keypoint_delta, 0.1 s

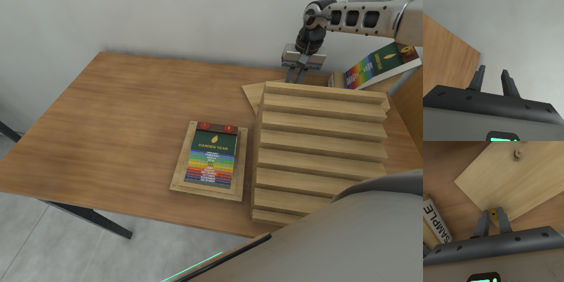R 270 422 533, 0 100 0, -98 0 19, 20. L -461 253 306, -24 23 94, -5 -97 22, 36. Base. Head -23 55. Camera 448, 0 82 57, 100 0 0

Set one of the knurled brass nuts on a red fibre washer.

R500488500481500504519500496 L500500500 B500500500
